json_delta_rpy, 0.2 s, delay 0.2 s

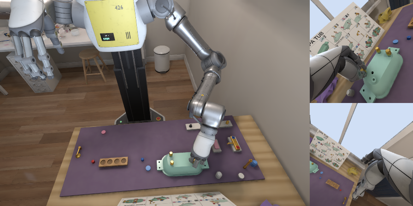R 556 -90 568, 0 0 -100, 100 0 0, 104, tips 9 -10 133, 25 112 135, 7 113 135, -11 113 131. L 652 320 95, 7 -4 -100, -86 50 -8, 4, tips 16 -38 134, 26 -57 136, 7 -60 135, -11 -47 60. Base. Camera 947 163 780, -69 1 -72, 6 100 -5

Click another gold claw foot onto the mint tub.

{"left": {"position": {"x": 0.0, "y": -0.2, "z": -2.4}, "grip": 0.02, "thumb": {"thumb_x": 2.9, "thumb_y": 7.5, "thumb_z": 1.6}, "index": {"index_x": 0.1, "index_y": -1.1, "index_z": 1.5}, "middle": {"middle_x": 0.3, "middle_y": -5.2, "middle_z": 3.1}}}
